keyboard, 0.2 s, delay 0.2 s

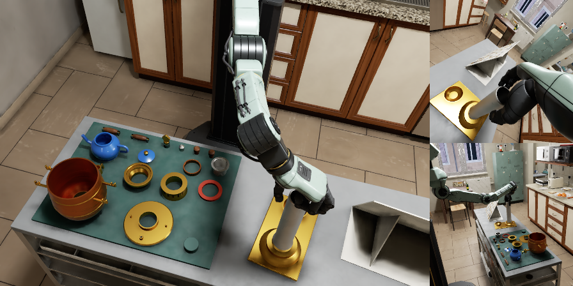R 236 817 498, 0 100 0, 97 0 -24, 69, tips 19 12 149, 30 100 150, 8 100 150, -13 48 80. Base. Camera 1093, 3 77 64, 100 -4 0

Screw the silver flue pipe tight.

> x16 thumb 0 2 0 index 0 -4 0 middle 0 -5 0
